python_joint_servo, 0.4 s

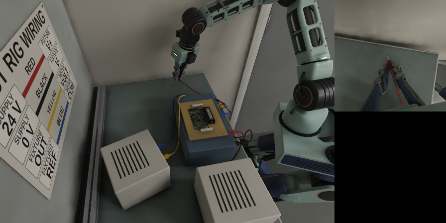R joints -120 -41 -97 104 -61 70 77, 548 -70 906, 25 -19 -95, -61 -79 0, 11. Torso joints 196. Base. Camera 344 666 1447, 24 -66 -71, -95 -30 -4
arm.servo_j([-2.097, -0.718, -1.699, 1.814, -1.065, 1.219, 1.352])
arm.gripper.move(0.011)
torso.move(0.196)
base.move(0.000, 0.000, 0.000)

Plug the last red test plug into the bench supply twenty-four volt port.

arm.servo_j([-1.739, -0.655, -1.275, 2.034, -0.927, 1.257, 1.213])
arm.gripper.move(0.000)
torso.move(0.195)
